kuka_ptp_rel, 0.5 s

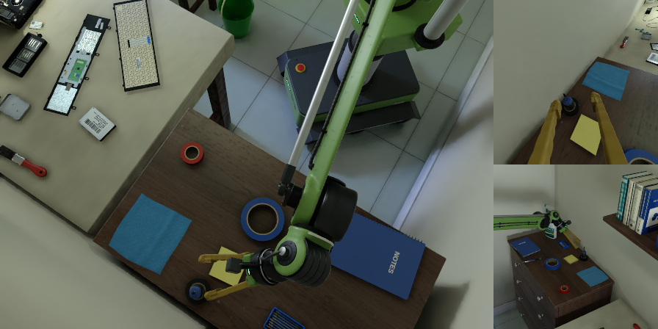R joints -55 53 106 -42 68 64, 769 760 991, 71 -4 -70, -2 -100 4, 60. Torso joints 180. Camera 673 764 1826, -4 -27 -96, -98 22 -2

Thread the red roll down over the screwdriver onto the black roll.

PTP_REL {A1 4.54, A2 -5.23, A3 -0.53, A4 17.75, A5 -3.05, A6 -25.60}
GRIP(63.1)
